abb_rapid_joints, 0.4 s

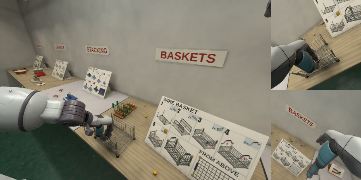R joints 147 28 -61 99 86 -115 68, 600 -33 1483, 0 0 -100, 100 0 0, 119, tips 21 -13 152, 30 130 154, 6 130 155. L joints 84 107 -73 142 50 -47 55, 464 437 937, 1 4 -100, -100 -1 -1, 0, tips 22 -47 153, 30 -66 155, 6 -67 154. Torso joints 424. Base. Head 36 25. Camera 215 55 1411, 73 54 -41, 59 -81 0
T_ROB_R: MoveAbsJ [146.5,28.5,-61.3,99.3,86.0,-115.3,68.1], vmax, fine, tool0;
T_ROB_R: g_MoveTo 119.0;
T_ROB_R: Set_thumb [21.3,-13.5,151.9];
T_ROB_R: Set_index [30.0,129.6,153.6];
T_ROB_R: Set_middle [5.7,130.2,154.5];
T_ROB_L: MoveAbsJ [83.7,107.1,-72.9,142.5,49.6,-47.4,55.1], vmax, fine, tool0;
T_ROB_L: g_MoveTo 0.0;
T_ROB_L: Set_thumb [21.9,-47.1,153.0];
T_ROB_L: Set_index [30.2,-66.3,154.6];
T_ROB_L: Set_middle [5.7,-67.2,153.6];
Set_torso [424.2];
Set_base [0.0,0.0,0.0];
Set_head [36.3,24.5];

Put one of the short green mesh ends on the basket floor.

T_ROB_L: g_MoveTo 14.9;
T_ROB_L: Set_thumb [21.9,-40.1,153.0];
T_ROB_L: Set_index [30.2,-76.0,154.4];
T_ROB_L: Set_middle [5.7,-75.2,154.5];
